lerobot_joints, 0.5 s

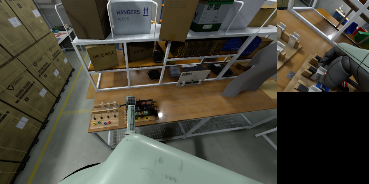R joints 68 15 89 5 -67 -8, 341 -546 83, 1 0 -100, 49 -87 0, 20, tips 20 34 149, 31 74 150, 8 73 150, -13 51 67. Torso joints 821. Base. Head -69 49. Camera 59 -73 910, 24 -61 -75, -93 -36 0
{"j1.pos": 68.0, "j2.pos": 15.3, "j3.pos": 89.0, "j4.pos": 5.3, "j5.pos": -67.4, "j6.pos": -7.5, "grip.pos": 17, "thumb_x.pos": 20.0, "thumb_y.pos": 34.4, "thumb_z.pos": 148.6, "index_x.pos": 30.9, "index_y.pos": 73.6, "index_z.pos": 149.9, "middle_x.pos": 8.2, "middle_y.pos": 73.2, "middle_z.pos": 150.2, "ring_x.pos": -13.4, "ring_y.pos": 51.4, "ring_z.pos": 67.3, "t1.pos": 820.7, "forward.pos": 0.0, "left.pos": 0.0, "turn_left.pos": 0.0, "pan.pos": -68.8, "tilt.pos": 48.7}

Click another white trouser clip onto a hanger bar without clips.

{"j1.pos": 68.0, "j2.pos": 15.3, "j3.pos": 89.6, "j4.pos": 5.3, "j5.pos": -67.9, "j6.pos": -7.4, "grip.pos": 29, "thumb_x.pos": 20.0, "thumb_y.pos": 27.9, "thumb_z.pos": 148.9, "index_x.pos": 31.0, "index_y.pos": 81.6, "index_z.pos": 149.9, "middle_x.pos": 8.2, "middle_y.pos": 82.4, "middle_z.pos": 150.0, "ring_x.pos": -13.4, "ring_y.pos": 49.4, "ring_z.pos": 73.3, "t1.pos": 821.0, "forward.pos": 0.0, "left.pos": 0.0, "turn_left.pos": 0.0, "pan.pos": -68.7, "tilt.pos": 48.7}
